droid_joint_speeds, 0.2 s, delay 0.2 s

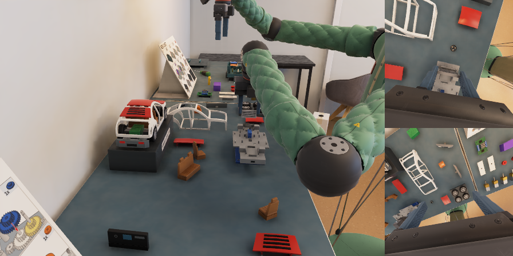R joints 91 27 -65 99 -85 115 -106, 739 -35 1187, 0 0 -100, 0 -100 0, 110. L joints 62 61 -55 134 89 -91 -8, 569 219 965, 5 -25 -97, -97 -23 0, 51. Torso joints 607. Camera 418 1312 1336, 29 -88 -38, -95 -32 1

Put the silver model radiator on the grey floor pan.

[0.00, 0.00, 0.00, 0.00, 0.00, 0.00, 0.00, 0.00, -0.04, 0.00, -0.02, 0.00, -0.05, 0.03, -0.01, 0.63, 0.000]
